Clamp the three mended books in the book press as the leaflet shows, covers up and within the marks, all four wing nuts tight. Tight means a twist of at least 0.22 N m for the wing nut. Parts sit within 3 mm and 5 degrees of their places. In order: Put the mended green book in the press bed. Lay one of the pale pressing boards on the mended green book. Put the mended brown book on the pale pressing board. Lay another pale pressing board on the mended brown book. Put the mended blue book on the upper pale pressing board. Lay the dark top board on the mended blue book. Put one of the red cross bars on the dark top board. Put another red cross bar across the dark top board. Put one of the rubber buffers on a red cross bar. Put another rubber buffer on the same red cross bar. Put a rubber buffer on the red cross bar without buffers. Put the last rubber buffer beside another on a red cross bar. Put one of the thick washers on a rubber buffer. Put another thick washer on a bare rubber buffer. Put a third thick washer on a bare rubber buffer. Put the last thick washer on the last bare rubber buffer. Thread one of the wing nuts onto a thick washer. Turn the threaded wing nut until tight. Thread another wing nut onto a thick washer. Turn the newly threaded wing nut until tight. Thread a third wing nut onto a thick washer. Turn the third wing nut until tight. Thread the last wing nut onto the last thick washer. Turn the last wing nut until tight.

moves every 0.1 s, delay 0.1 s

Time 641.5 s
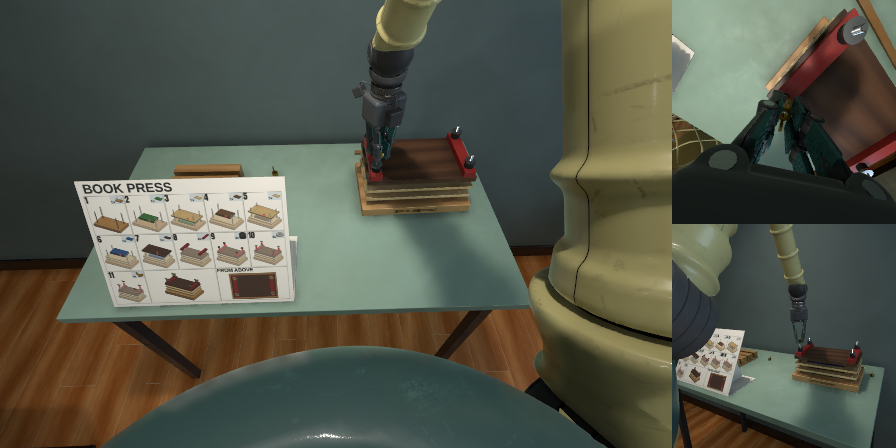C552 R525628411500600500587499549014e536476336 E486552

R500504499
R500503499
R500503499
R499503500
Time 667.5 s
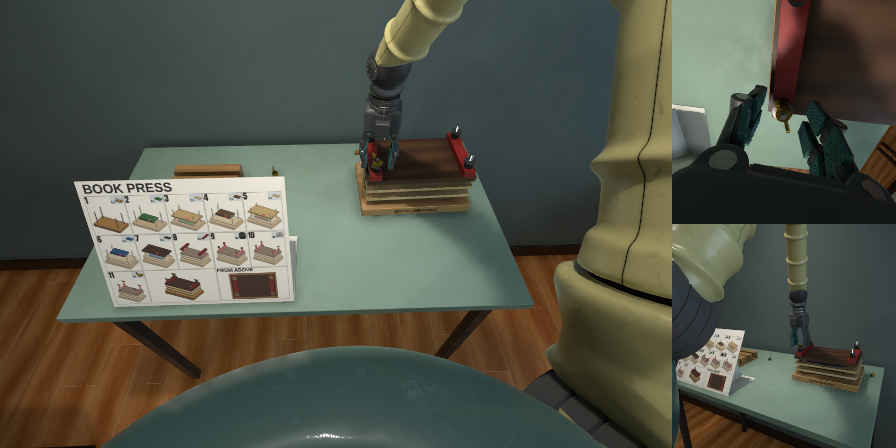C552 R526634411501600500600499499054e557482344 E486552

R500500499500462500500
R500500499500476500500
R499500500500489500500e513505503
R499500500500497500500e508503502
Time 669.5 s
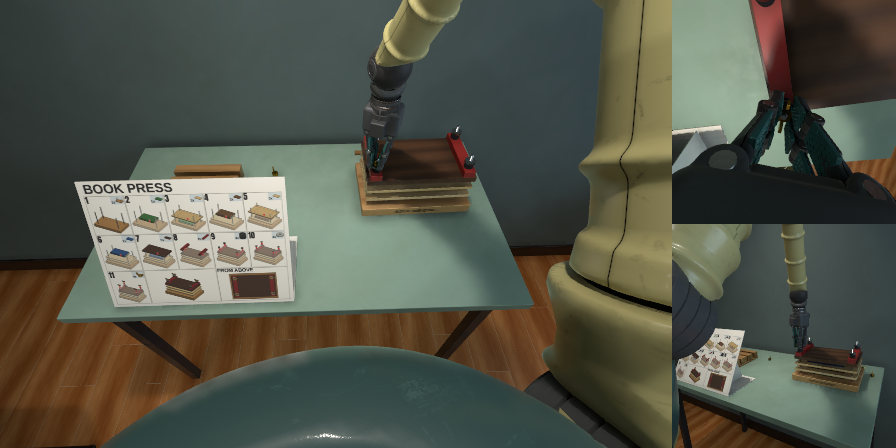C552 R526634411499600500588500453014e552481343 E486552

R500500500500552499500e458497493
R499500500500552499500e457499493
R499500500500552499500e457501493
R500500500500553499500e457503493
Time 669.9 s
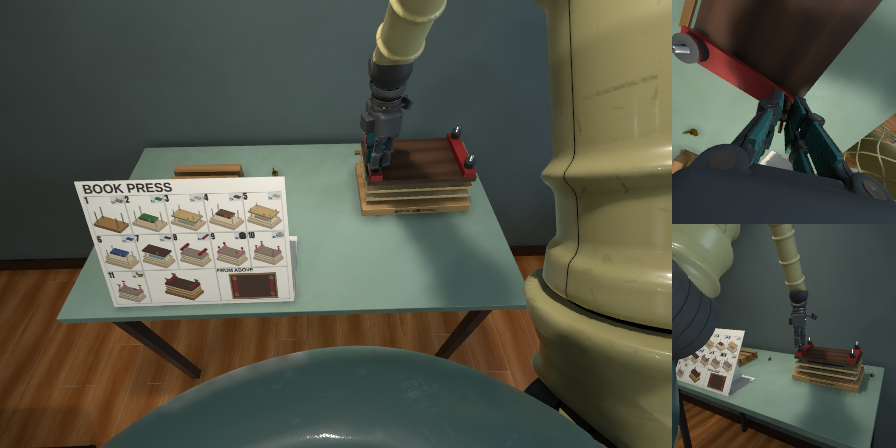C552 R525634411499600500527500404014e535480340 E486552

R500500500500552499500e457505493
R500500500500552499500e457508493
R500500500500553499500e457510493
R500500500500551499500
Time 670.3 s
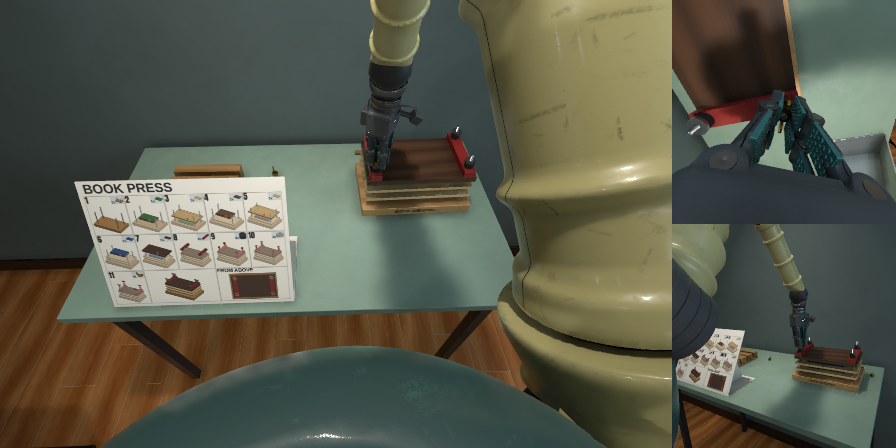C552 R526634411499600500449500414014e518481337 E486552

R500500500500538499500
R500500500500524499500
R500500500500512499500
hold
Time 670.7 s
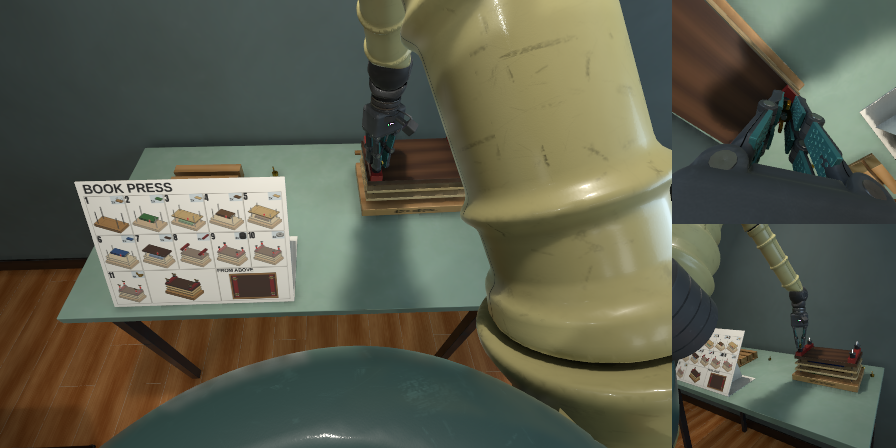C552 R526634411500600500413500450014e505485335 E486552

hold
R500500500500499499540
hold
R500500500500500500500
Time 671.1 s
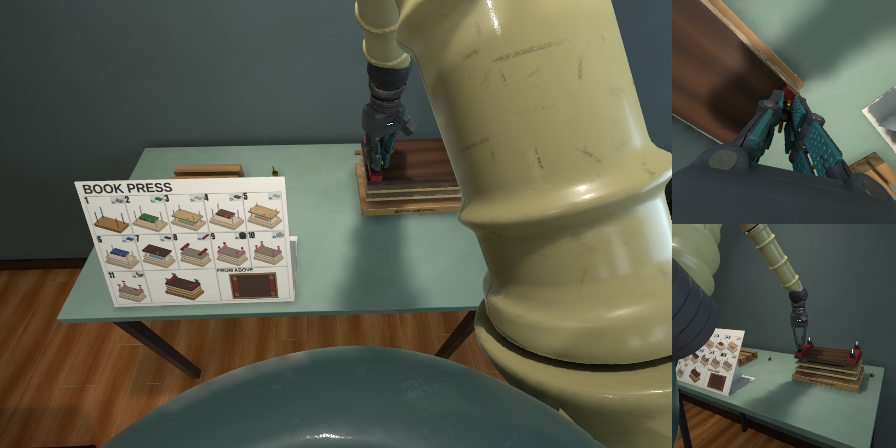C552 R526634411500600500413500451019e504486335 E486552

hold
hold
hold
R500499500500499500500
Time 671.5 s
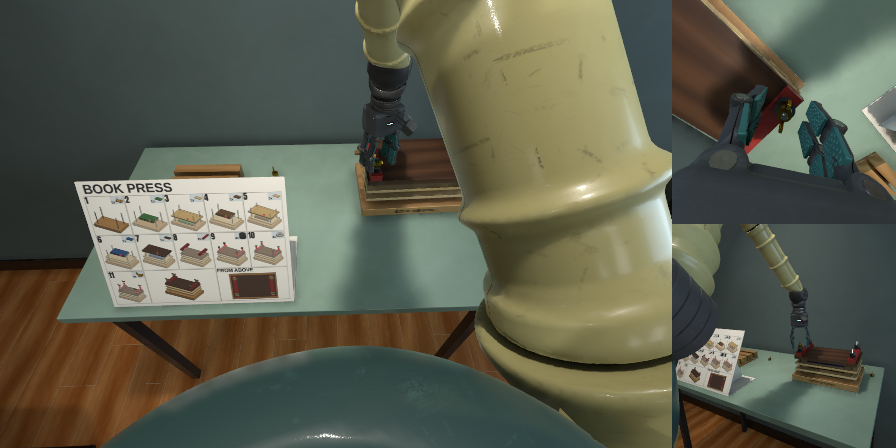C552 R526635411500600500413500451054e504486335 E486552

R500499500500492500500
R500499500500482500500
R501499500500467500500
R501499500500454500500
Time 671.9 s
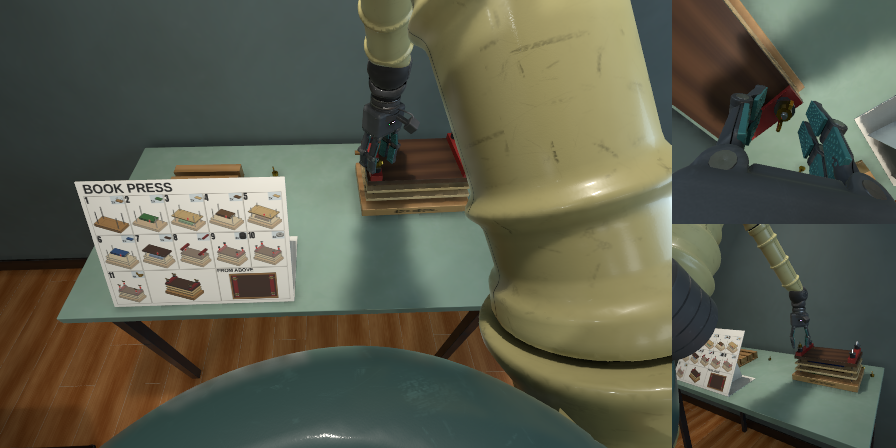C552 R526634411500600500425500434054e507485335 E486552

R500499500500449500500
R499500500500449500500e540492507
R499500500500449500500e541494507
R500499500500449500500e539496506
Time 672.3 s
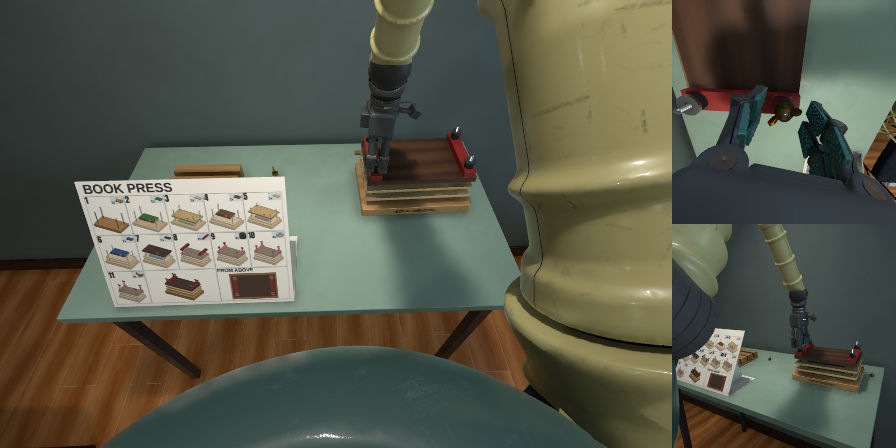C552 R526634411500600500493500400054e523481338 E486552

R500499499500449500500e538498506
R499500499499449500500e538500507
R500500499499448500500e539502507
R501500500500448500500e539503506
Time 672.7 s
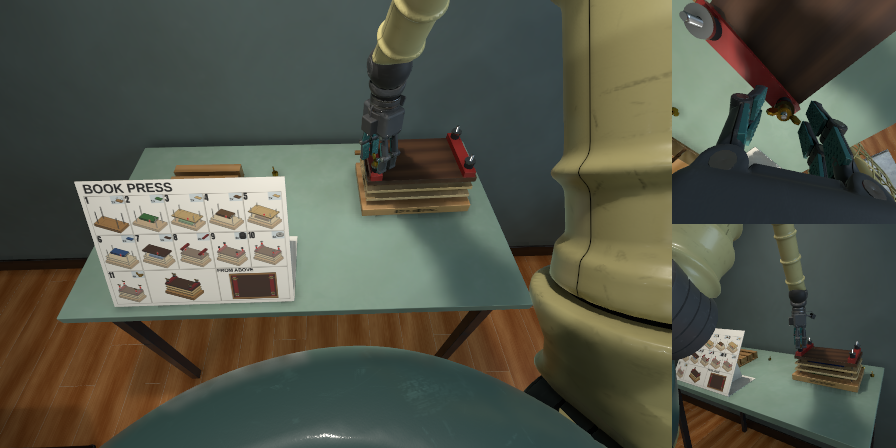C552 R526634411500600500566500425054e540479341 E486552

R500500499500449500500e539504506
R499500499500449500500e539507507
R499500500500448500500e540509507
R500500500500449500500e540511507
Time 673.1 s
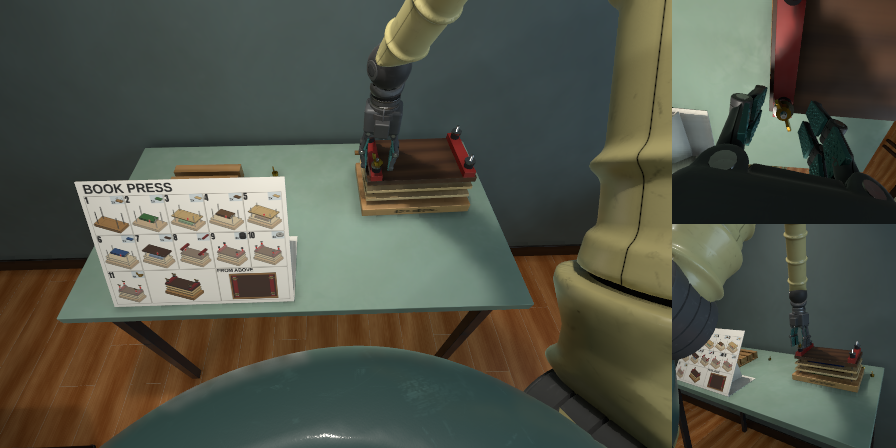C552 R526634411500600500600500495054e557481344 E486552

R500500500500449500500
R500500500500449500500
R500499500499449500500
R500499500499449500500e539520506
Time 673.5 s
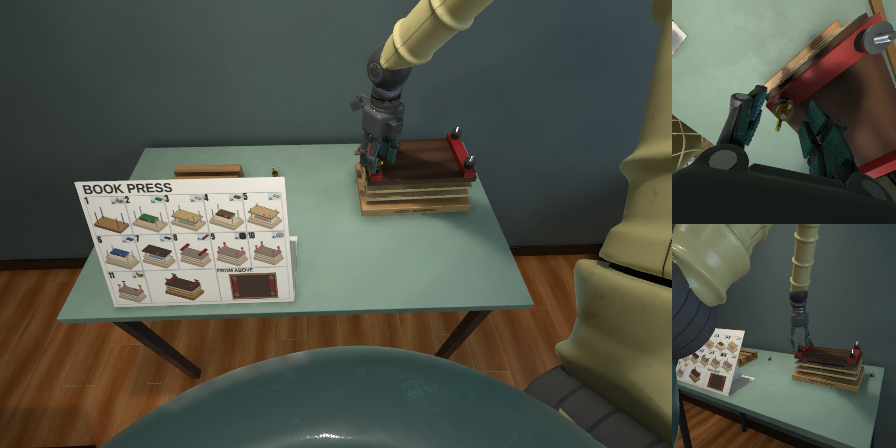C552 R526634411500600500573500568054e574487346 E486552

R500500500500449500500e537521506
R500501500500449500500e534521506
R499500500500449500500e531521505
R499501499500448500500
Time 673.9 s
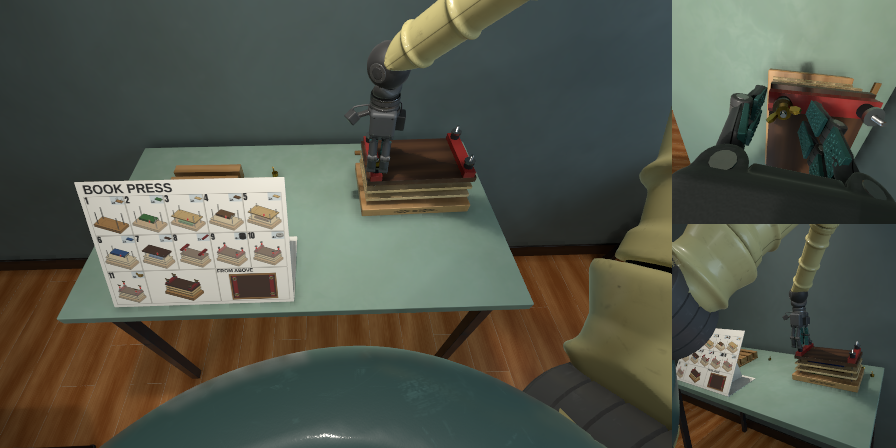C552 R526634411501600500503500600054e590496349 E486552

R500500499500448500500
R500500500500448500500
R499500500499449500500e523523504
R499500501499448500500e523524504
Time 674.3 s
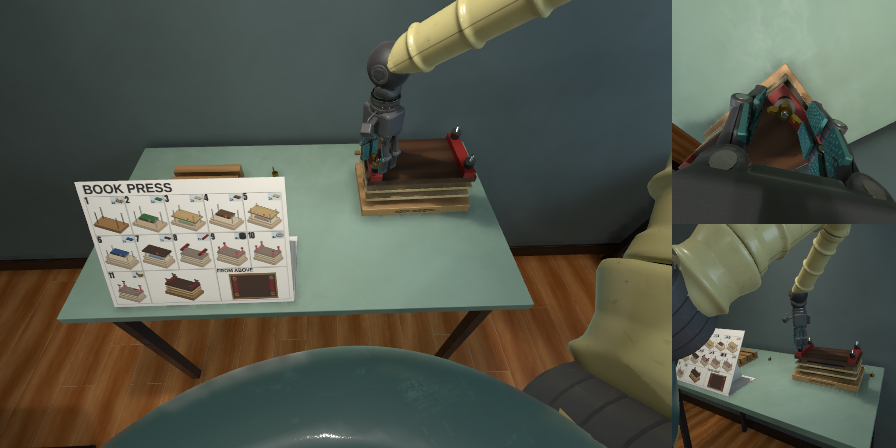C552 R526634411501600500430500572054e601505351 E486552

R500500500500448500500e519520502
R500499499500449500500e517517501
R499500499500448500500e515518502
R499500500500450500500e513516502
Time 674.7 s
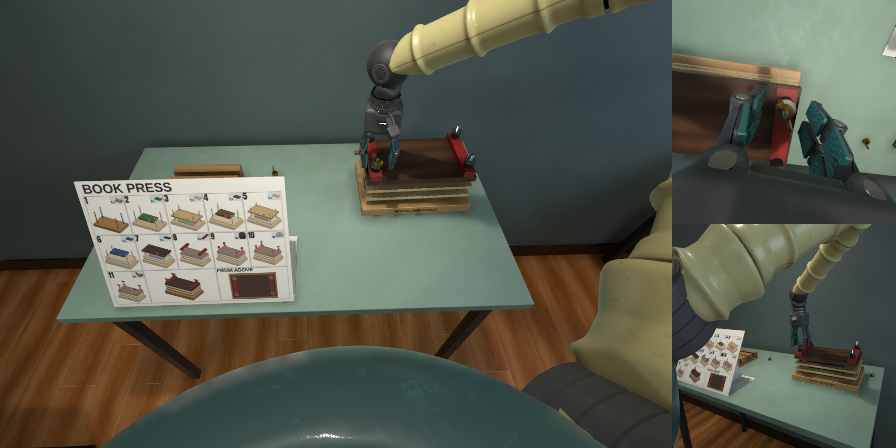C552 R526634411501600500400501500054e610514352 E486552

R500500499499463500500
R500499499499476500500
R499499500500488500500
hold
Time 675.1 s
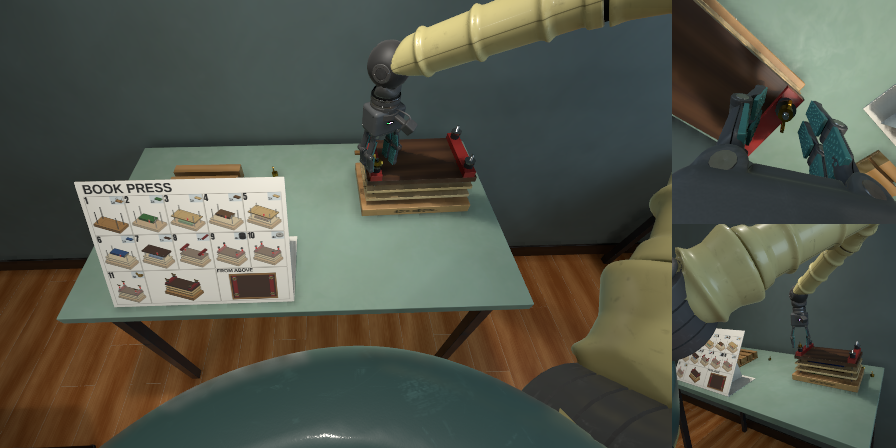C552 R526634411501600500412501452054e613519353 E486552

hold
R500500499
hold
hold
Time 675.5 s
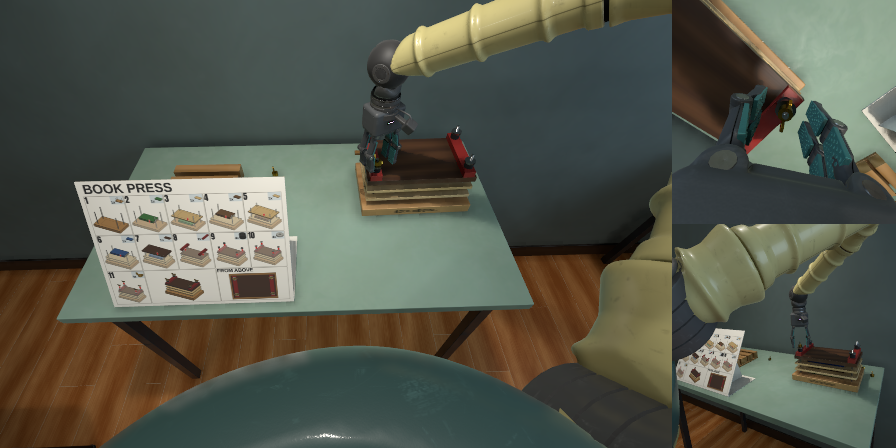C552 R526634411501600500413501451054e614519353 E486552

hold
hold
R499499500500500500482
hold
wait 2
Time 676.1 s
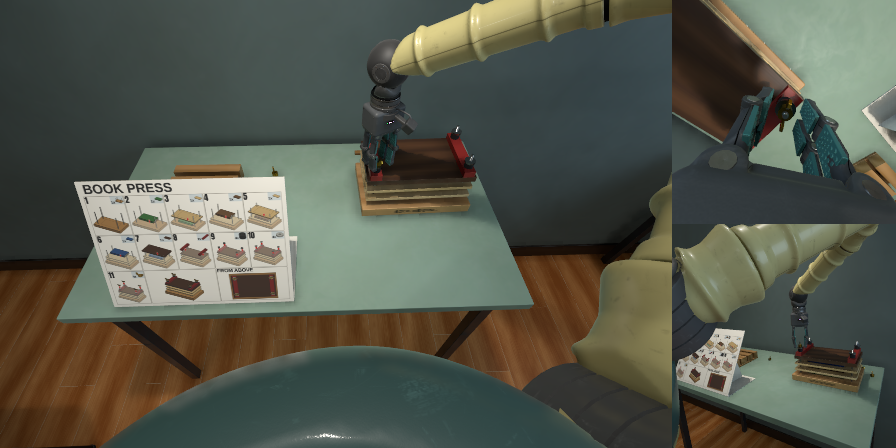C552 R526634411501600500413501451035e614519353 E486552

R500499499500500500464
hold
R499500500
hold
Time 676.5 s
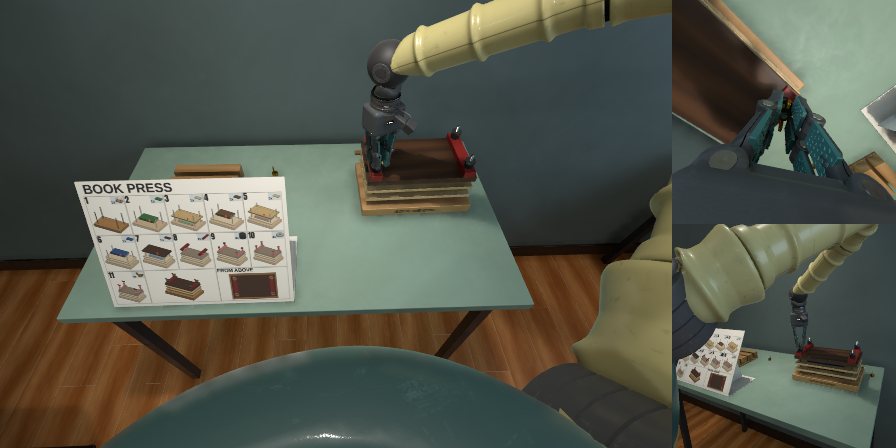C552 R526634411501600500413500451014e614519353 E486552

R500500501500504500500
R500500501500512500500
R500501501501525500500e496494499
R500501501501540500500e492490499
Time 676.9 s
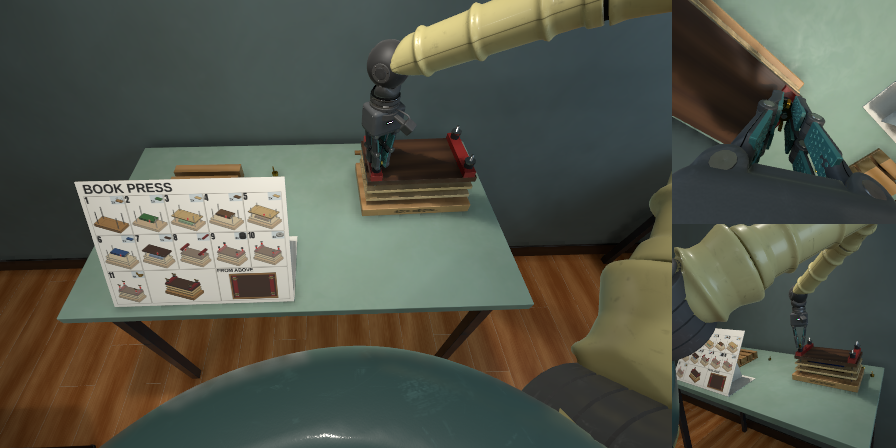C552 R526634411500600500409500458014e613518353 E486552

R500501501500550500500e488485498
R499501501500552500500e485482498
R499501500501552500500e483481498
R500501500501553499500e482480498
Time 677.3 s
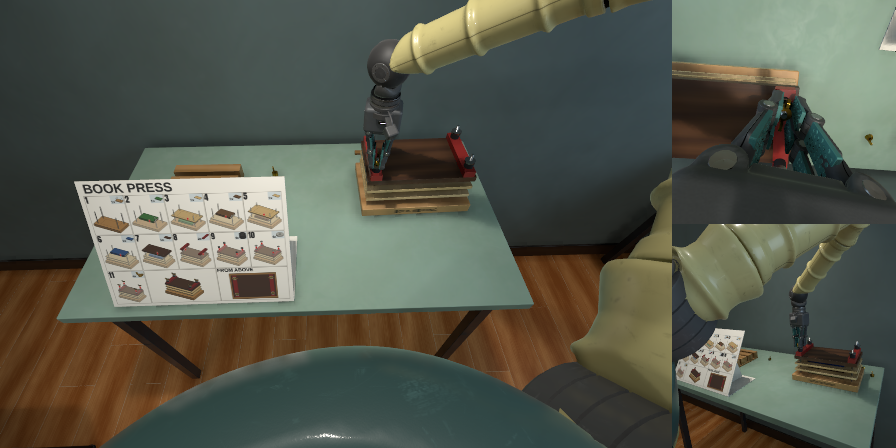C551 R525634411500600500403500526014e608512352 E486552

R500501500500553499500
R500501500500553500500
R500501500500552500500
R500500500500552499500e474480496
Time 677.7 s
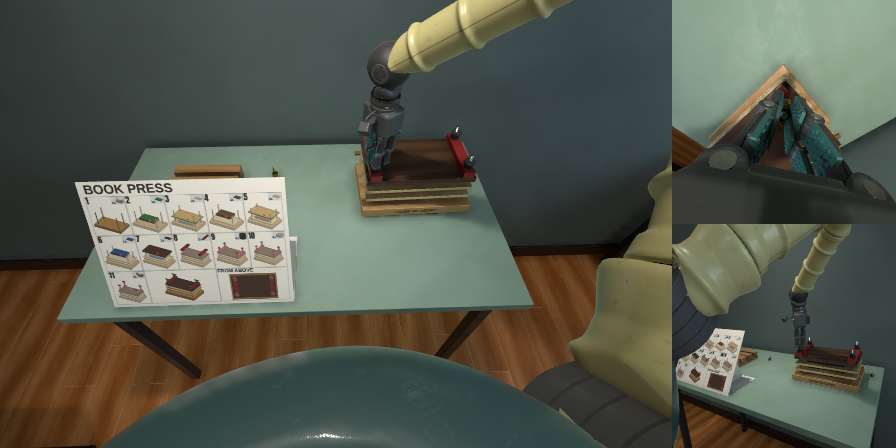C551 R525634411500600500452500588014e600504351 E486552

R500500500500552499500
R500500500500552500500
R500500500500552499500
R500500500500552499500e463480495
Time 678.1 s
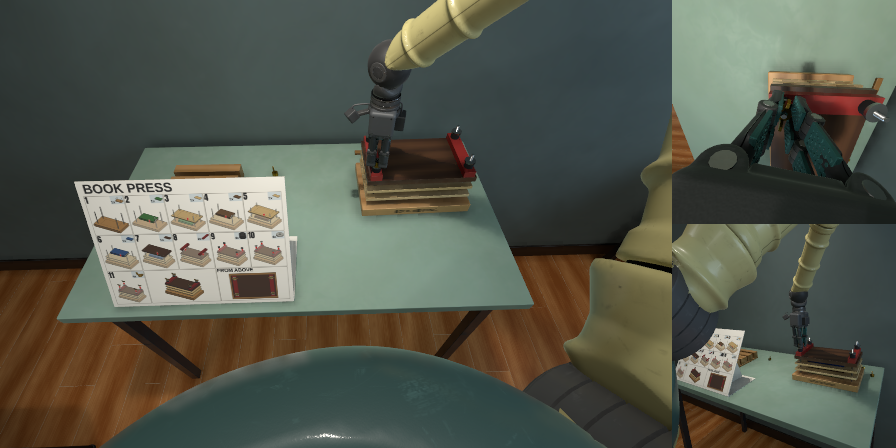C552 R526634411500600500529500596014e588494349 E486552

R499500500500552499500e463482495
R499500499500552499500
R499500499500551499500
R499500499500552499500
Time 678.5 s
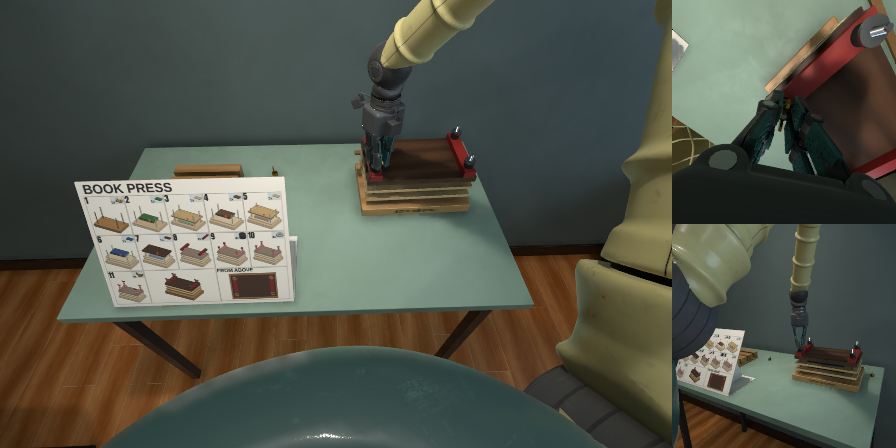C552 R525634411500600500589500546014e572486346 E486552

R500500500500552499500
R499500500500552499500e460491494
R499500500500551499500
R499500500500551499500
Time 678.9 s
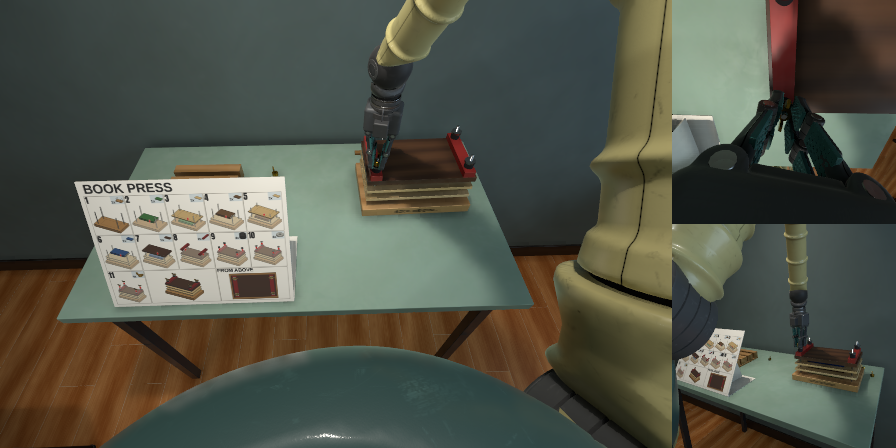C552 R526634411500600500595500468014e555481343 E486552

R499501500500552499500
R499501501500552499500
R500500501500551499500
R500500501500551499500e462502494
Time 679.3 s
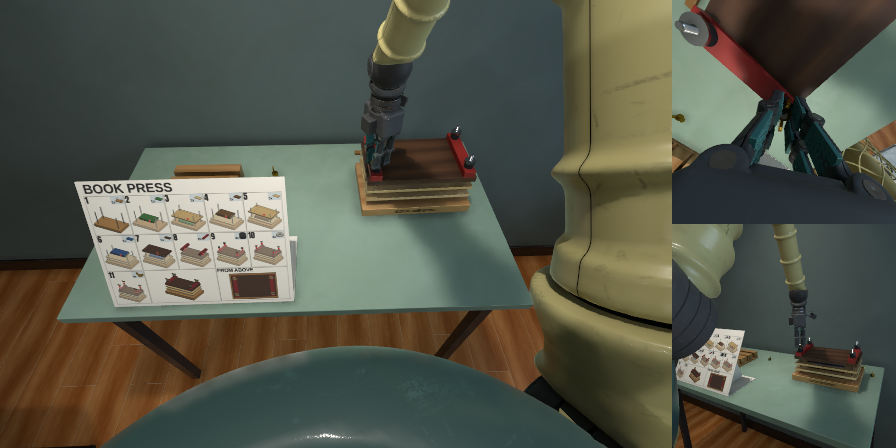C551 R526634411500600500543500410014e537480341 E486552

R500500500500552499500
R500500500500552499500
R500500500500551499500
R500499500500551499500
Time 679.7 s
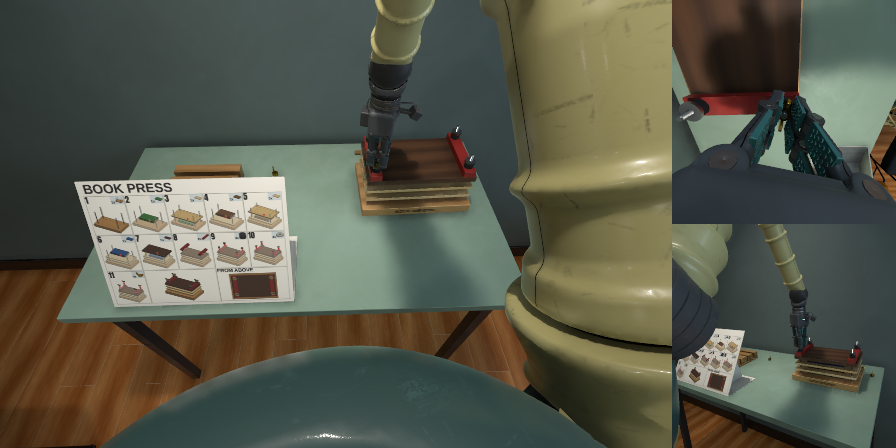C552 R526634411500600500465500406014e521481338 E486552

R500499500501544499500
R500500500501531499500
R500500500500518499500
hold
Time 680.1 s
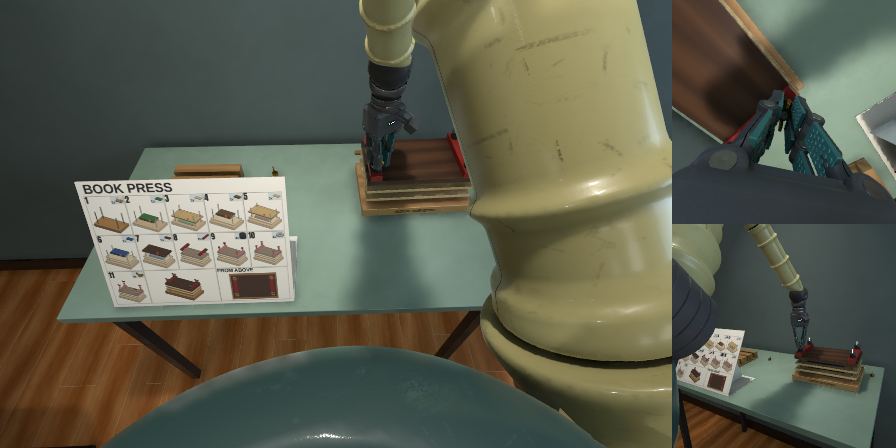C552 R526634411500600500416500446014e506485335 E486552

hold
R500500500500500500540
hold
hold
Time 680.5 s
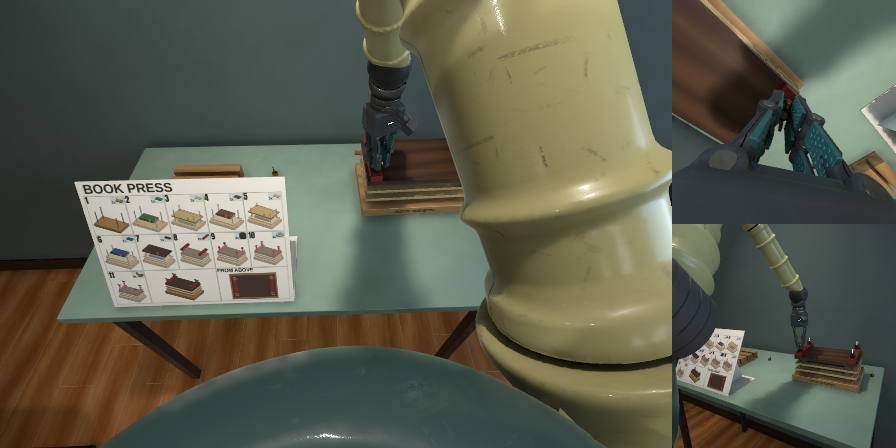C552 R526634411500600500413500451017e505485335 E486552

hold
R500500499500498499500
R499500500500492499500e508497501
R499500500500482500500e517494503
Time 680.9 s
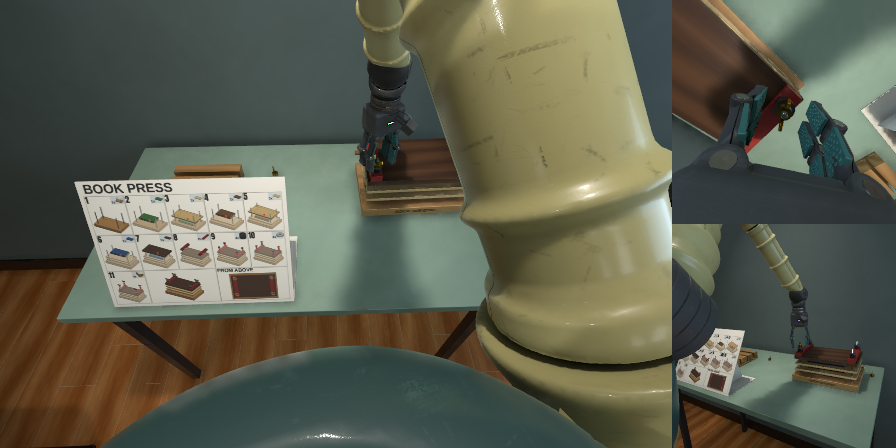C552 R526634411501600500413500450054e504486335 E486552

R500499500500467501500
R500500500500455500500
R500500500500449500500
R500499500500448500500
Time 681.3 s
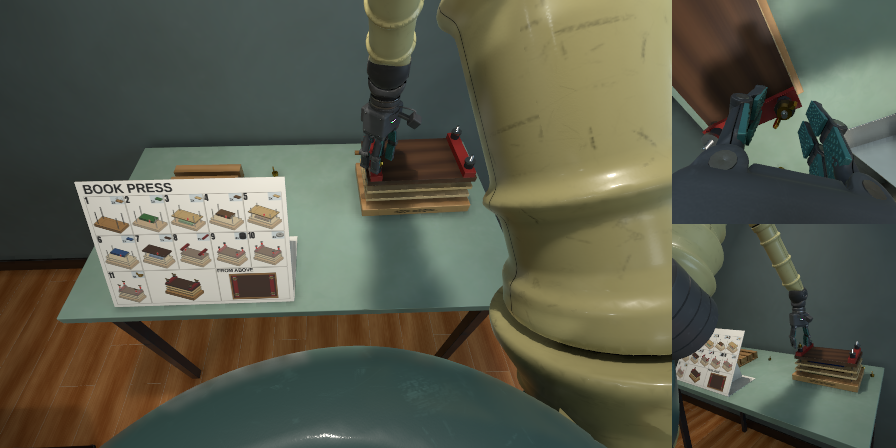C552 R525634411501600500445501416054e515482337 E486552

R501499499500449500500e541494506
R500499499500449500500e542496507
R500500500499448500500
R500500500499449500500
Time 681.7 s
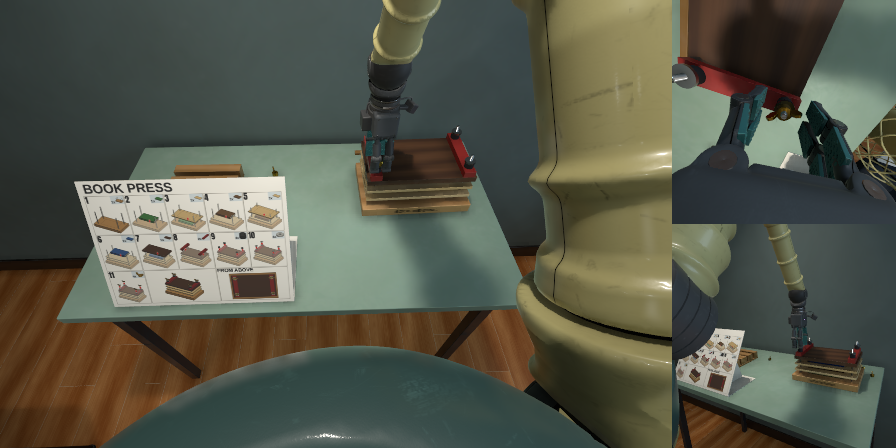C552 R525634411500600501522501402054e532479339 E486552

R500500500500449500500
R500500499500449500500
R500500499500449500500e541506507
R500500500500449500500
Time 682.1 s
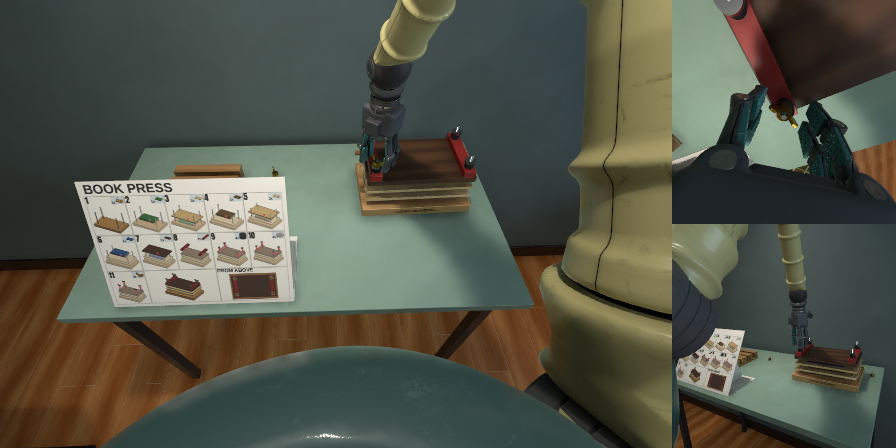C552 R526634411501600500585500448054e549480342 E486552

R500500500499448500500
R499500500499449500500
R499500500500449500500e541514507
R500500500500449500500
